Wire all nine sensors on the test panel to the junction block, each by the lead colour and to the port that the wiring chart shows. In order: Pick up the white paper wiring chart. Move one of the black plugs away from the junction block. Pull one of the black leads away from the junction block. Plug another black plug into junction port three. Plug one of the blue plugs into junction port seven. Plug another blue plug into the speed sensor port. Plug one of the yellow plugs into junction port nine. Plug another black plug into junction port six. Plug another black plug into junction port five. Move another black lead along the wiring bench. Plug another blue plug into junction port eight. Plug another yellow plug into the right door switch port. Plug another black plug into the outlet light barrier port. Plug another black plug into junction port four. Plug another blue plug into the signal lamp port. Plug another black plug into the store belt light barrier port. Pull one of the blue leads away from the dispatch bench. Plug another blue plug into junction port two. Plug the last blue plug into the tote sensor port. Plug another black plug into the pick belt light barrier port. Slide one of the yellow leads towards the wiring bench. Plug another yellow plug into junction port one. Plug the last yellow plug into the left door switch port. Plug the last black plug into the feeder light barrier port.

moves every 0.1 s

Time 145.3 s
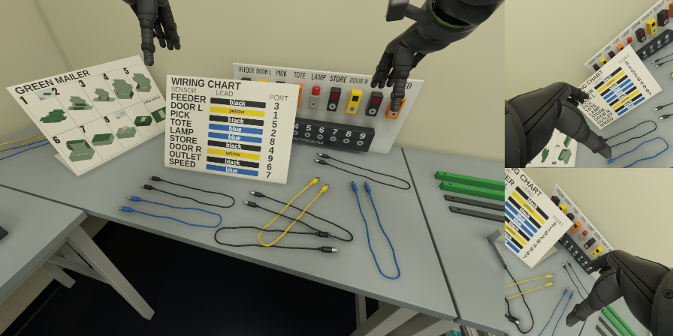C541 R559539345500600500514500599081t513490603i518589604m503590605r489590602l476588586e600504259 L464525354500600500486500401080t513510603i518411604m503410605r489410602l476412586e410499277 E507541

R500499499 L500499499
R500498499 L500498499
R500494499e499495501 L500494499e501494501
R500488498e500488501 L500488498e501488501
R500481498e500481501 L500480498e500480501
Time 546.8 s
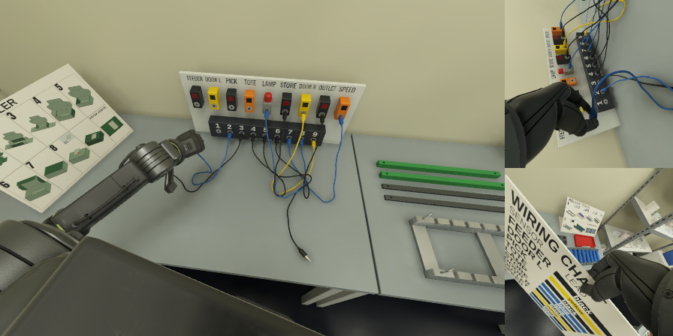C554 R690533223484598489578519559000t512533604i517544605m504543604r489539602l477541591e611508198 L458626362467566568410499457002t513470604i513449605m505462553r491464547l482465543e397603270 E520554

L561485523499529499500
L561487525499529499500
L560489527500529499500
L558491530500528499500
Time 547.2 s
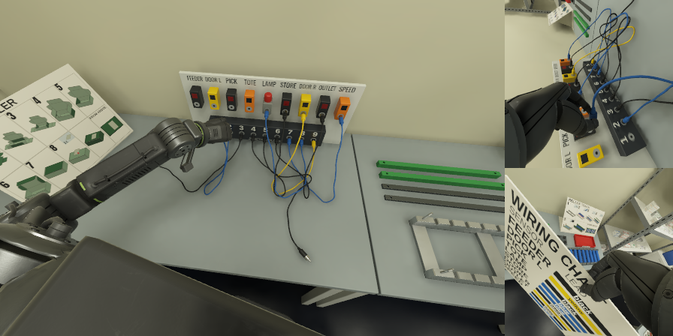C554 R690533223484598489578519559000t512533604i517544605m504543604r489539602l477541591e611508198 L480622371491567574401499489002t512470604i513449605m505462553r491464547l482465543e402598289 E520554

L553494534500526498500
L542497536500520498500e534493542
L530500537500514498500e533496534
L519502535500508499500
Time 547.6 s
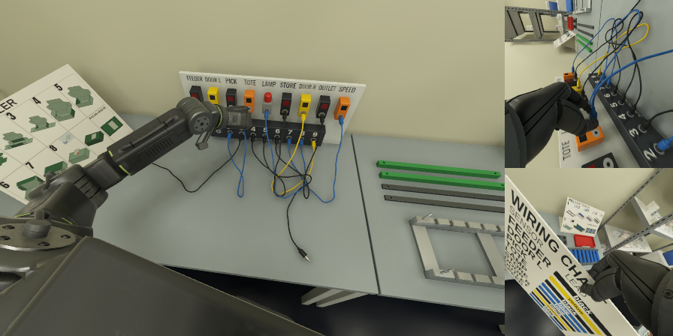C554 R690533223484598489578519559000t512533604i517544605m504543604r489539602l477541591e611508197 L494622383508567574401500511002t512470604i513449605m505462553r491464547l482465543e412596303 E520554

Rm500495497r502494497 L511503531500505499500
L505501521
hold
hold
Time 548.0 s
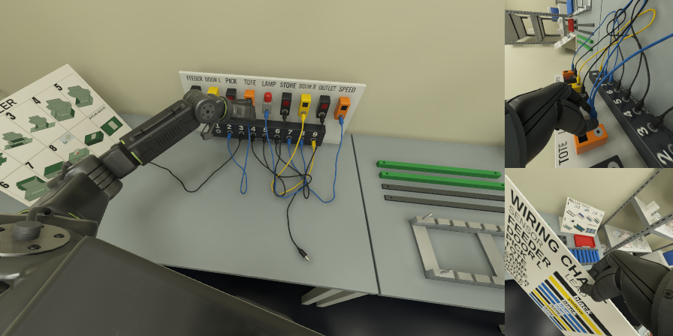C554 R690533223484598489578519559000t512533604i517544605m504543604r489539602l477541591e611508197 L497623389511567574401500514002t512470604i513449605m505462553r491464547l482465543e418595308 E520554

L498499500
hold
hold
hold
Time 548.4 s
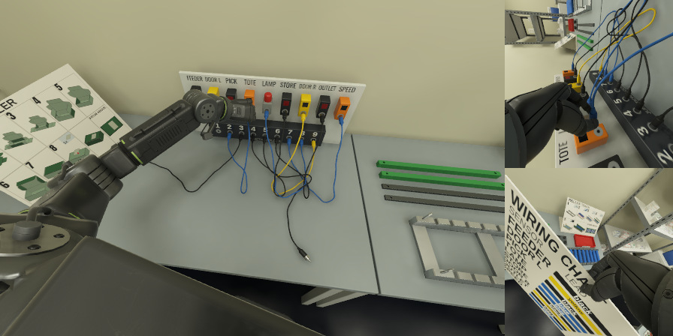C554 R690533223484598489578519559000t512533604i517544605m504542604r489539602l477541591e611508197 L497623390511567574401500514002t512470604i513449605m505462553r491464547l482465543e419595309 E520554

hold
L498502501500502500500
Rt499530483m500496498 L498504503500505500500t503489496r500499500
L497507507499510500500
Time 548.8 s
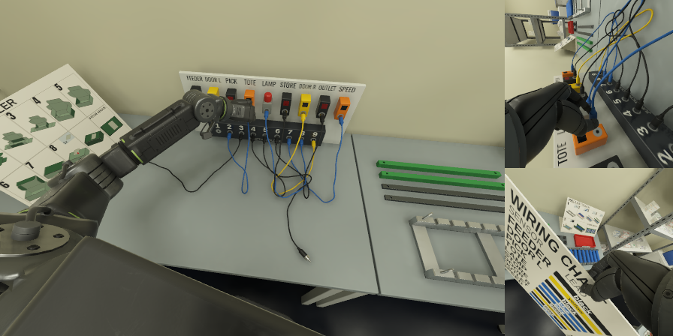C554 R690533223484598489578519559000t512533604i517544605m503543604r489539602l477541591e611508197 L497623390512567573401500516002t513470604i513449605m505462553r491464547l482465543e419595309 E520554

L497508509499512500500
L497508509499512500500
L498505507499509500500
L498503503499506500500
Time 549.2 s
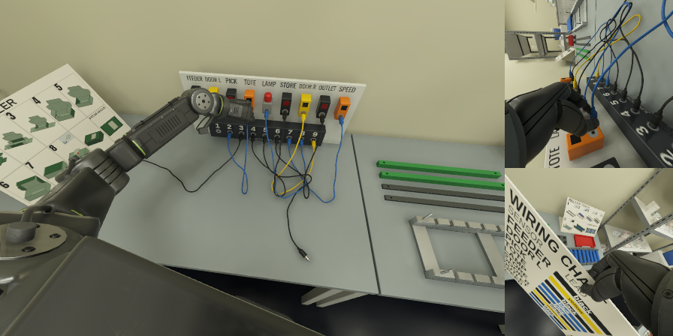C554 R690533223484598489578519559000t512533604i517543605m503543604r489540602l477541591e611508197 L497626393522568570405500530002t514471604i513449604m505462553r491464547l482465543e422594311 E520554

hold
hold
hold
hold
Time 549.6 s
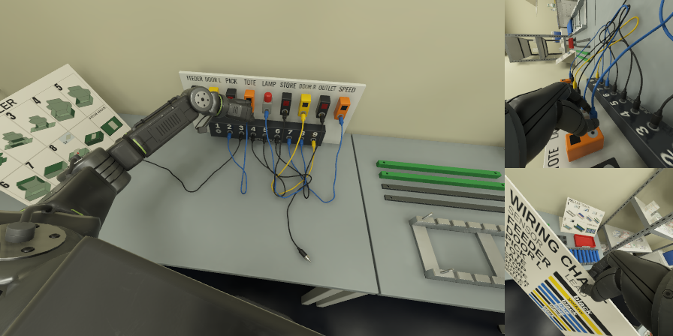C554 R690533223484598489578519559000t512533604i517544605m503543604r489540602l477541591e611508197 L497627393523568569405500532002t514471604i513449604m505462553r491464547l482465543e422594312 E520554

hold
hold
L498499501501503500500
L499499502501505500500
